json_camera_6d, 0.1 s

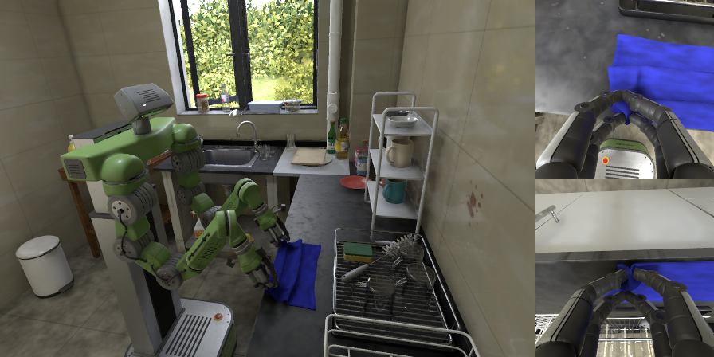R 8 342 980, 53 81 23, 22 -40 89, 3, tips 18 -1 147, 18 17 147, -18 5 147, -18 -5 147. L 61 244 1198, 55 79 28, -13 41 -90, 0, tips 19 2 147, 18 -7 148, -18 -4 147, -18 14 147. Camera 739, -5 -92 -40
{"right": {"position": [0.008, 0.342, 0.980], "rotation": [-0.816, 0.424, 0.393, 0.222, -0.397, 0.891], "gripper": 0.003, "thumb": [0.018, -0.001, 0.147], "index": [0.018, 0.017, 0.147], "middle": [-0.018, 0.005, 0.147], "ring": [-0.018, -0.005, 0.147]}, "left": {"position": [0.061, 0.244, 1.198], "rotation": [0.829, -0.458, -0.322, -0.126, 0.408, -0.904], "gripper": 0.000, "thumb": [0.019, 0.002, 0.147], "index": [0.018, -0.007, 0.148], "middle": [-0.018, -0.004, 0.147], "ring": [-0.018, 0.014, 0.147]}}

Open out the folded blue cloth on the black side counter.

{"right": {"position": [0.008, 0.342, 0.980], "rotation": [-0.817, 0.423, 0.393, 0.223, -0.397, 0.891], "gripper": 0.000, "thumb": [0.019, 0.024, 0.130], "index": [0.018, -0.022, 0.124], "middle": [-0.018, -0.032, 0.121], "ring": [-0.018, 0.032, 0.121]}, "left": {"position": [0.061, 0.243, 1.198], "rotation": [0.829, -0.457, -0.322, -0.125, 0.409, -0.904], "gripper": 0.000, "thumb": [0.019, -0.024, 0.130], "index": [0.018, 0.033, 0.120], "middle": [-0.018, 0.031, 0.121], "ring": [-0.018, -0.026, 0.123]}}
